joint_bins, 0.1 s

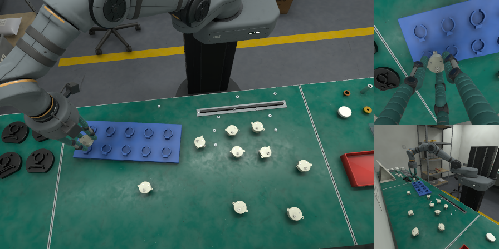R joints 50 -2 51 59 -24 85 -94, 475 -472 887, -1 2 -100, -35 94 2, 33. Torso joints 696. Base. Camera 754 -163 1528, -42 0 -91, 10 99 -4

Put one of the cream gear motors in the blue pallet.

129 129 134 122 128 127 127 53 128 128 128 128
